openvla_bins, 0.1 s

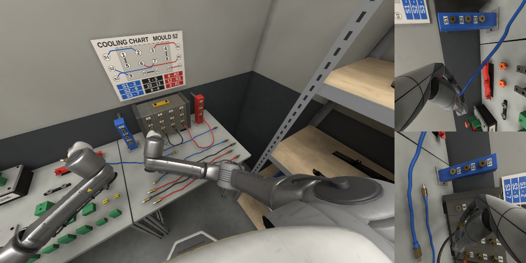R -208 52 772, 32 13 94, -82 -46 34, 11, tips 16 31 122, 18 71 124, 6 47 80, -11 44 71. L -531 125 562, -83 47 30, 16 72 -68, 0, tips 18 -40 122, 19 -62 124, 7 -48 70, -11 -45 62. Base. Camera 712, 0 -69 -73

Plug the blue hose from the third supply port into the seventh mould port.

129 134 129 127 137 136 28 128 128 128 128 128 128 128 128 128 128 128 128 125 127 124 128 128 129 0 128 128 128 128 128 128 128 128 128 128 128 128 128 128 128
